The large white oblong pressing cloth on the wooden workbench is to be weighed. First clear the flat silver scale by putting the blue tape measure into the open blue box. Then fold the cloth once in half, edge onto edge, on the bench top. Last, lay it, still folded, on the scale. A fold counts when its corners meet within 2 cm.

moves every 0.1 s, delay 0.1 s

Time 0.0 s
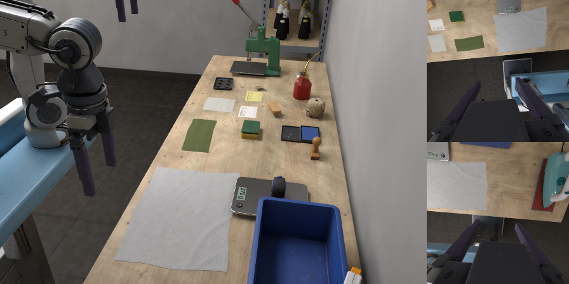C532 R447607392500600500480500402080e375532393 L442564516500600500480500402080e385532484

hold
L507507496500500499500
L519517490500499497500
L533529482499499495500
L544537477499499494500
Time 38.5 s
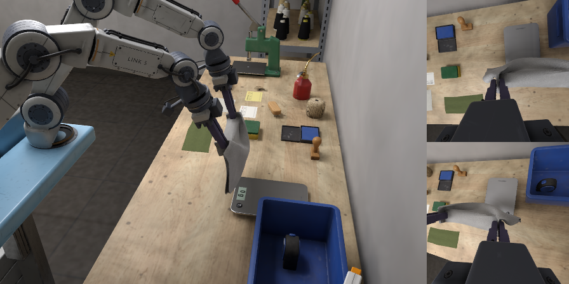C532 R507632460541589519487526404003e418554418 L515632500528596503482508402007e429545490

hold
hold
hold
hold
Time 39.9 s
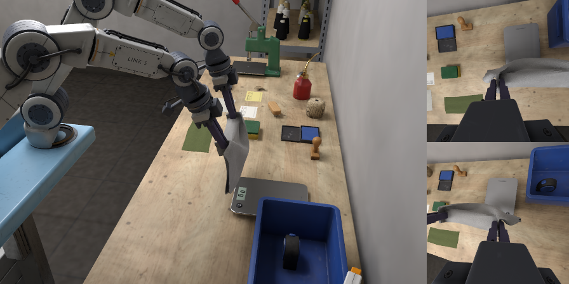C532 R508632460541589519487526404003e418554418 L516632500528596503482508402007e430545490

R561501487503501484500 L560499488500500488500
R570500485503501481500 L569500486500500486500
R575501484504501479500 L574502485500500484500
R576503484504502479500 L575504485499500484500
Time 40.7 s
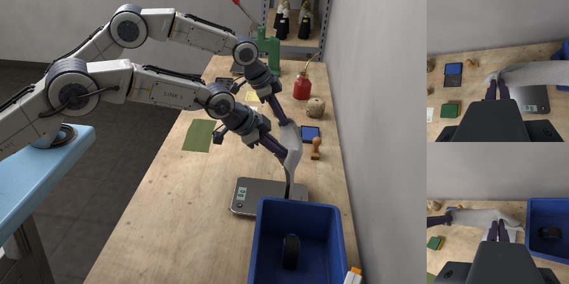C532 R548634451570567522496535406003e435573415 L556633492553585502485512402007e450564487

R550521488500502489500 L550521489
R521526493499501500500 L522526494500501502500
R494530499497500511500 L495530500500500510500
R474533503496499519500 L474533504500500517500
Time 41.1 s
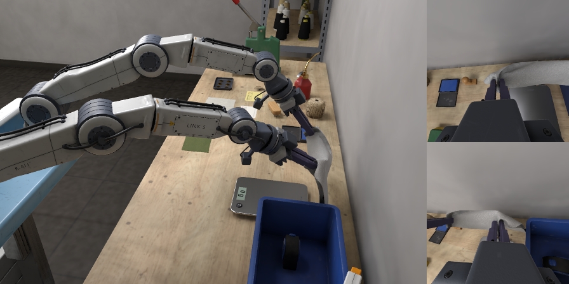C532 R565640447579558521499535407003e444593415 L573640488560580501486512402007e461582486

R463535505495499523500 L464535506500500520500
R459537505494499524500 L459537506500500522500
R455538506494500525500 L456538506499500523500
R453539506494500525500 L453539506499500524500
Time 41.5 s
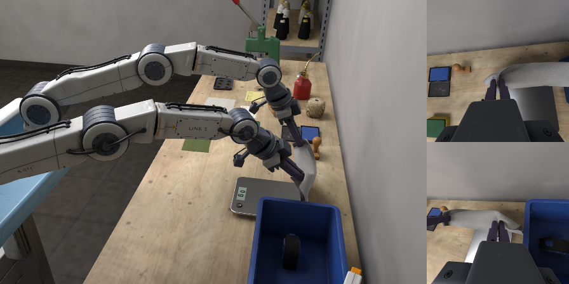C532 R556650448565574519493530405003e445596416 L564650489543590501484509402007e463586486

R451541506494500525500 L451541506499500524500
R453539506494500523500 L453539506500500522500
R455536505495500520500 L456536506500500520500
R461532504495499517500 L461532505500500516500
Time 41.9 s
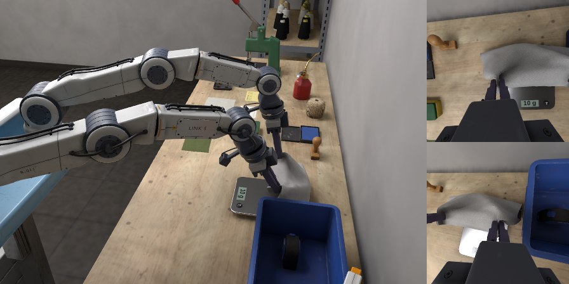C532 R542663451543589514486522403003e445600419 L549663491520598501482504402007e464590488

R465528504496499515500 L465528505499500513500
R469525504496500513500 L469524504499500509500
R473522503497500510500 L474521504500500507500
R481515502498500507500 L482514502
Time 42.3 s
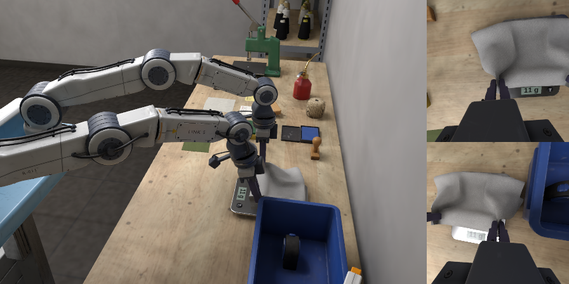C532 R530672452527596510484515402003e444603421 L538672493504600500482501402007e464590489

R489507500499500504537 L489508501500500503533
L496502500
R499499500 L499499500
hold
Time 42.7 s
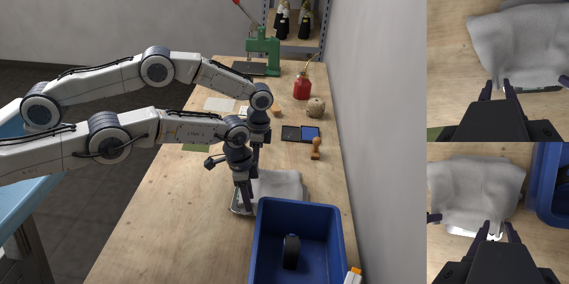C532 R526676452521597508483512402040e444603422 L533676493500600500482500402040e464588489

hold
R500499500
hold
hold
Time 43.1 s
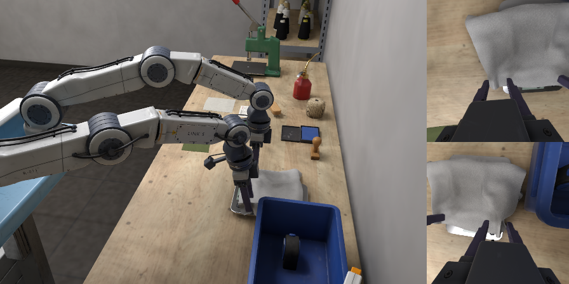C532 R526676453521597508483512402040e444603422 L533676493500600500482500402040e464589489

hold
hold
hold
R499490500 L500490500
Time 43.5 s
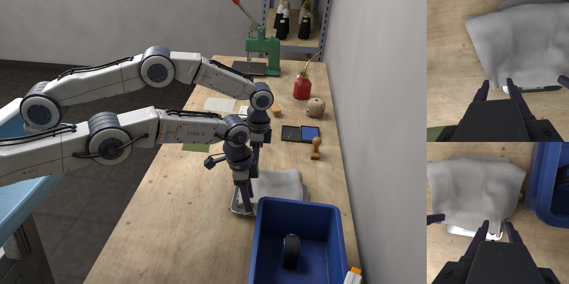C532 R526676452521597508483512402040e444603422 L533676493500600500482500402040e464589489

R497480499 L499479500
R494466499 L497466500
R489459500500500500505 L492458501500500500506
R479455503 L481455503
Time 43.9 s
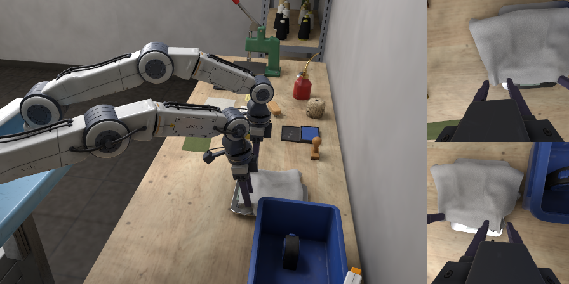C532 R525669452521597508483512402040e443598422 L533669493500600500482500402042e463586489

R468455506500500500506 L469454506500500500505
R458456508 L458456508
R452458509500500500506 L450458509500500500506
R449460509 L447460509
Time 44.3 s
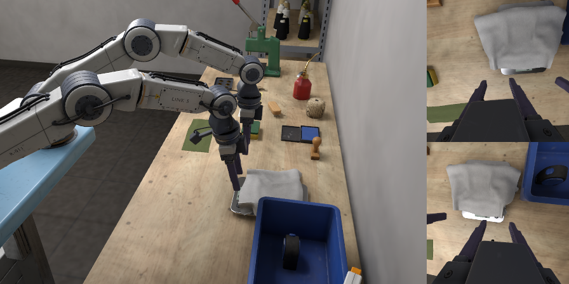C532 R515655454522597508483512402057e437580422 L524655495501600500482500402057e455571490

R449462510500500500503 L447462509500500500503
R456467508 L454468508
R464474507 L463474506
R477484504 L476484504
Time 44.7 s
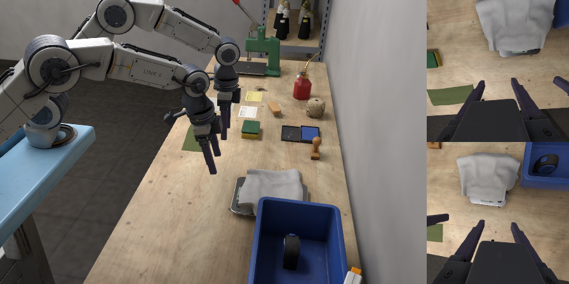C532 R500644457522597508483512402060e424562421 L508644498501600500482500402060e441554490

hold
R495497501
hold
hold
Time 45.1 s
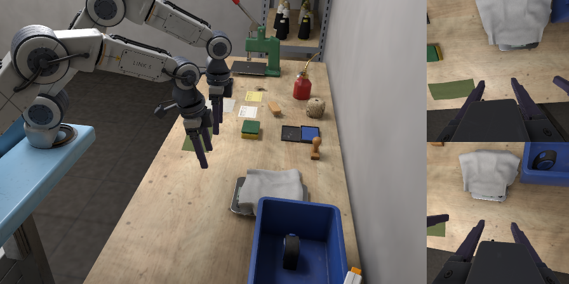C532 R496641458522597508483512402060e420557421 L504641498501600500482500402060e436549490

hold
hold
hold
hold
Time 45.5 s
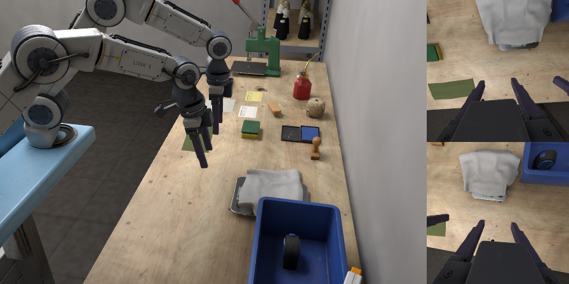C532 R496641458522597508483512402060e420557421 L504641499501600500482500402060e436549490

hold
hold
hold
hold
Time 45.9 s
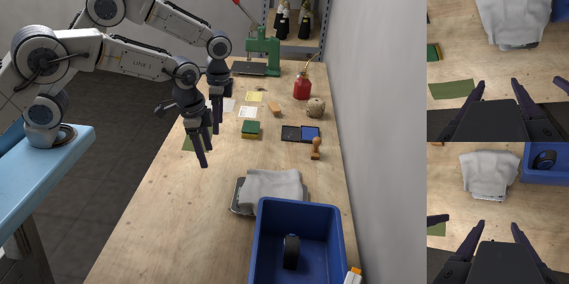C532 R496641458522597508483512402060e420557421 L504641499501600500482500402060e436549490

done
